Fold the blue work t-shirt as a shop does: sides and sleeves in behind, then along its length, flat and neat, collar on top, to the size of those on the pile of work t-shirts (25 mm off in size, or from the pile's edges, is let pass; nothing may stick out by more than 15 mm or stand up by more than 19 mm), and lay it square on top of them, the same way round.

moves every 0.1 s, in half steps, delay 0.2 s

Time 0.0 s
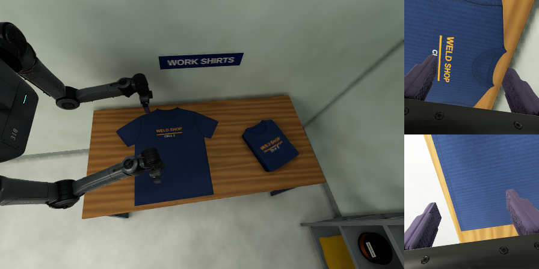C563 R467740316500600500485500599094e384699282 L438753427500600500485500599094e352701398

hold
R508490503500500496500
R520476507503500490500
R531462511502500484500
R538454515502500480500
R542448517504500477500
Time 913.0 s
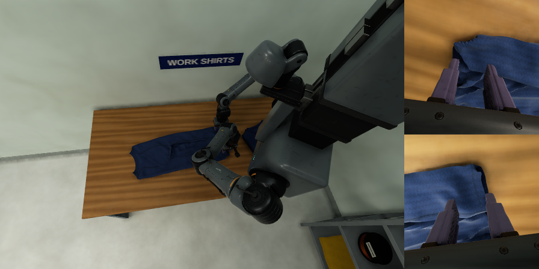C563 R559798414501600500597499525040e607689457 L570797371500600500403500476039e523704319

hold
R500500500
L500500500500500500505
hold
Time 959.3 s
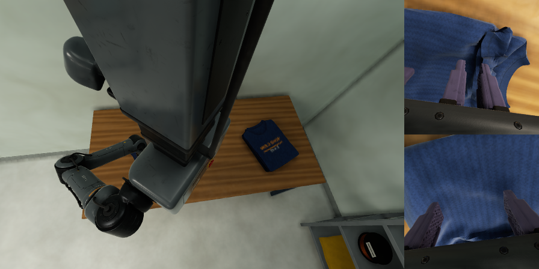C563 R469794365500600500525500403087e494695429 L448788338500600500403500475020e392686304

R513500499 L514500498 B508506492
R513500499500498500500 L516500496500498500500 B507505493
R513500499500498500500 L514500497 B506505494
R508500499500498500500 L510500498500498500500 B505504496
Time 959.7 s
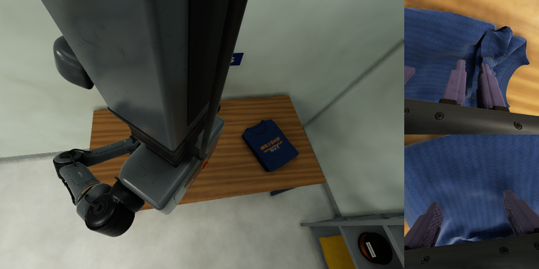C563 R469794365500600500525500403087e495696430 L448788339500600500403500475020e389687308

R506500500 L508500499 B504503497
R504500500 L506500500 B503502497
R503500501
L502500499
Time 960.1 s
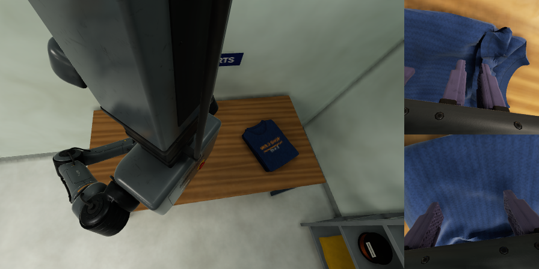C563 R469794365500600500525500403087e494696430 L448788339500600500403500475020e388687310

hold
R500500500500498500500 L500500500500498500500
R500500500
hold
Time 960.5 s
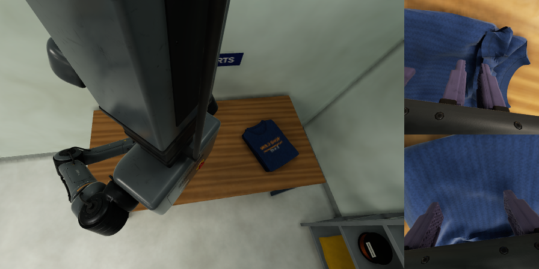C563 R469794365500600500525500403087e495696430 L448788339500600500403500475020e388687310

hold
R508500503
R516502507
R523504508
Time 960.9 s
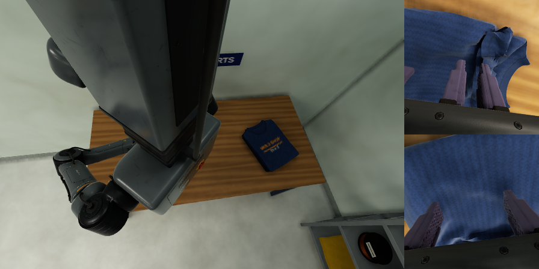C563 R469794365500600500525500403087e495695430 L448788339500600500403500474020e388687310

R523506508
R522508506
R519510505
R512512504
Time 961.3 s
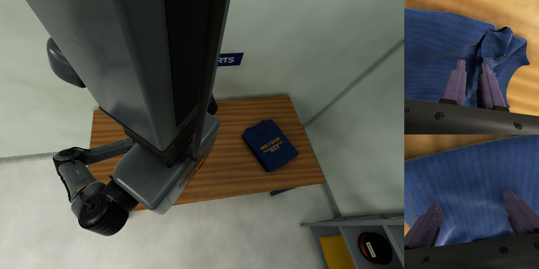C563 R474795367500600500525500403087e500695432 L448788339500600500403500474020e388687310

R503514503
R500518500
R500520500
R500524500
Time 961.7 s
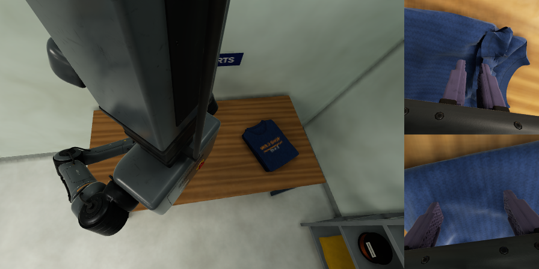C563 R476798367500600500525500403087e502696432 L448788339500600500403500474020e388687310

R500526500
R500526500
R500526500
R500524500e493506494
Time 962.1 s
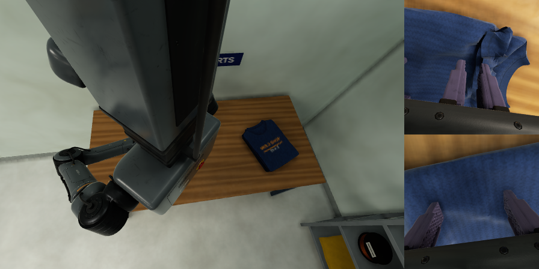C563 R476804367500600500525500403087e502698430 L448788339500600500403500474020e388687310

R500518500
R498510501
hold
hold
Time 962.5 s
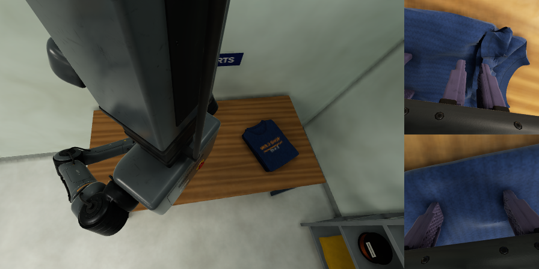C563 R476808367500600500525500403087e502699429 L448788339500600500403500474020e388687310

hold
R500502500
R500506500
R500508500
R500508500
R500508500
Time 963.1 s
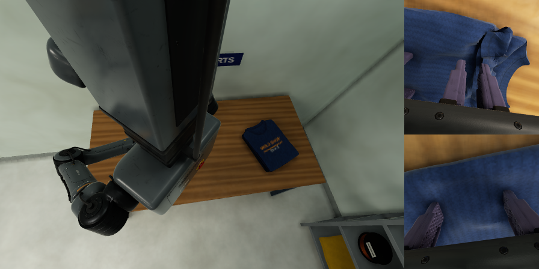C563 R476809367500600500525500403087e502699429 L448788339500600500403500474020e388687310

R500508500
R500508500
R500510500
R500510500
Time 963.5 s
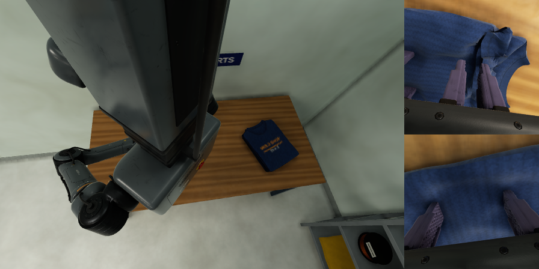C563 R476810367500600500525500403087e501700428 L448788339500600500403500474020e388687310

hold
hold
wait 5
R500498500 L490500496500500500503
R500488500 L480500493500500500494
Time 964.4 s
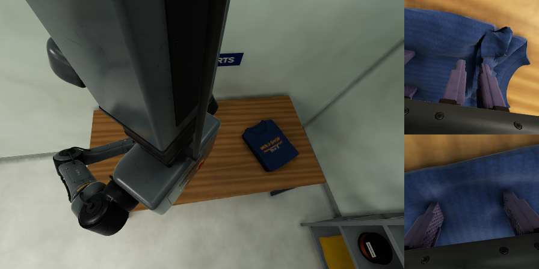C563 R476811367500600500525500403087e501700428 L448788339500600500403500474020e388687310

R500480500 L474500489
R500472500 L472500490500500500491
R500470500 L472502490
R500470500 L469502489
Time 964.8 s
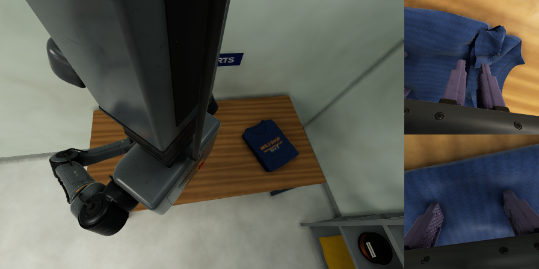C563 R476807367500600500525500403087e502699430 L444788337500600500403500474014e384686306

R502472499 L469502489
R500474500502500499503 L468504490500500500496
R499480498 L468504490
R498486496499500498492 L470504491
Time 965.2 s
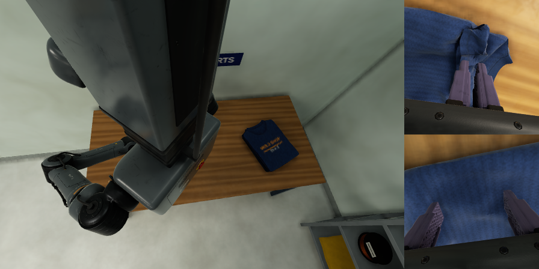C563 R476801367500600500525500403087e503697431 L437788335500600500403500474004e380685301

R502488488e487498499 L473506492500502500500e485488485
R501490480500500500477 L473506492500502500495
R500492470 L473506492
R504494462500500500466 L477508490
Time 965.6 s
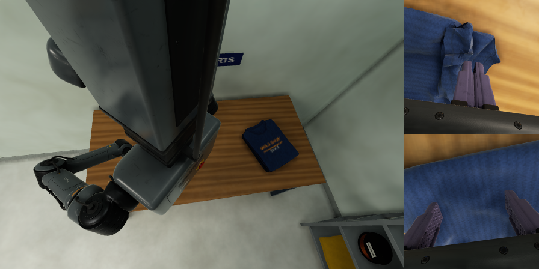C563 R476797365500600500525500403090e500697430 L431789333500600500403500475000e376682297

R503494455 L480510493
R501494454500500500480 L483512496
R502494452 L483520496
R502496452500500500487 L486528497
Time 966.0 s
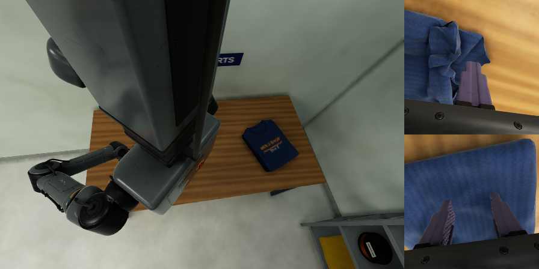C563 R476796357500600500525500403045e496702425 L426791331500600500403500475000e375682294

R501498456e469522467 L490532497
R502498462500500500491 L493534499
R500500470 L496534500
R502504473500500500494 L500530500
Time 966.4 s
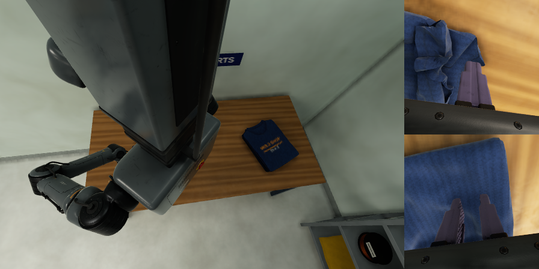C563 R477795347500600500525500403018e490707418 L423797330500600500403500475000e375686292

R502510478 L502528499e509512505
R501518482500500500497 L500526500
R500522485 L498524501
R499524487500500500495 L500522500e507520491
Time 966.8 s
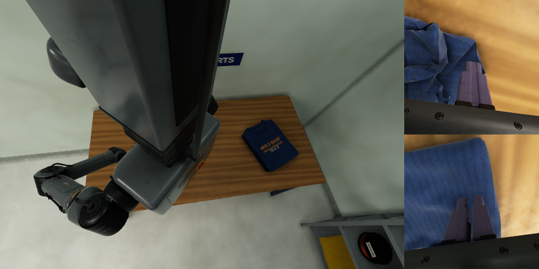C563 R477797341500600500525500403004e488710414 L423804330500600500403500475000e377689293

R500522489 L500518500
R500518489 L499516498
R500510494 L500510500
hold
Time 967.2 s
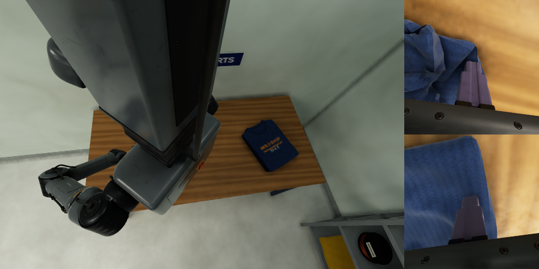C563 R477802338500600500525500403000e488713411 L423809330500600500403500475000e379692292

hold
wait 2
L500502500
L500504500
L500504500
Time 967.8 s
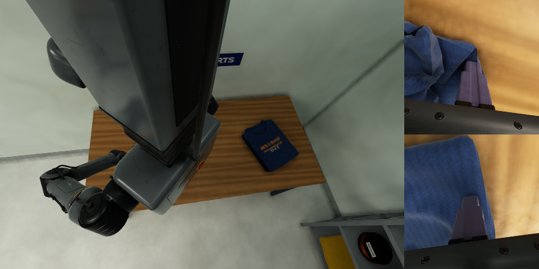C563 R477802338500600500525500403000e488713411 L423810330500600500403500475000e379692292

L500504500
L500504500
L502504499
L502504499
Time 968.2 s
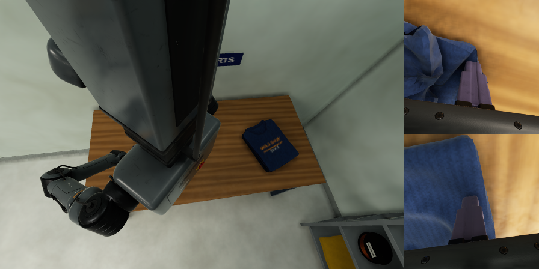C563 R477802338500600500525500403000e488713411 L423811330500600500403500475000e379693292

L500504500
hold
L500502500
L500504500
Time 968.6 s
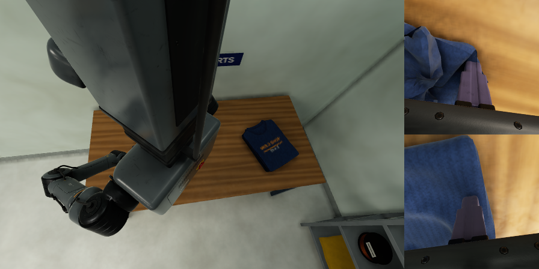C563 R477802338500600500525500403000e488713411 L423811330500600500403500475000e380693292

hold
hold
hold
L500502500
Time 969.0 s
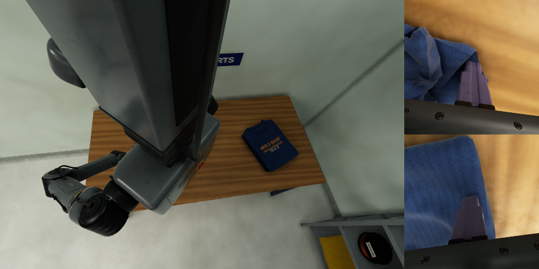C563 R477802338500600500525500403000e488713411 L423812330500600500403500475000e380694292

L500504500
hold
L500504500
L500506500
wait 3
R500504500
R500508500
R502510499
R503512501
R501514502
